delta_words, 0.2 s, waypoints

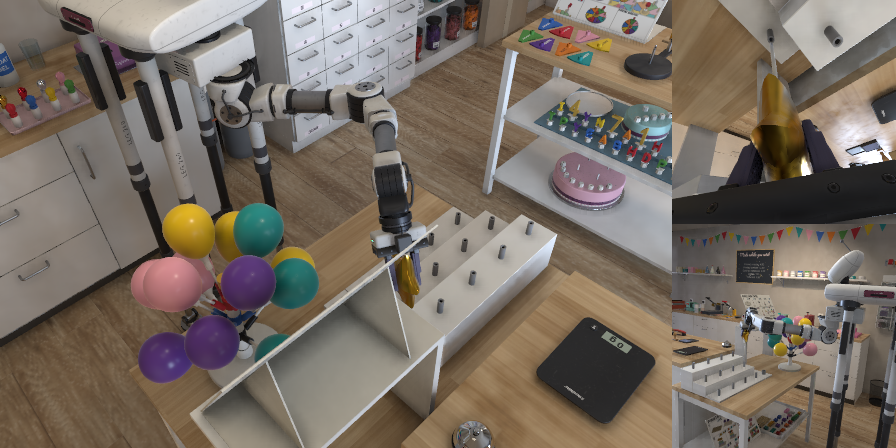R 103 953 790, 13 85 -50, 97 0 25, 41. Base. Camera 2004, -3 70 72, 100 5 0

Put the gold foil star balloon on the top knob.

R left 14 up 44 away 17 tipaway 1 cw 2 tipleft 1 close 10 B500500500
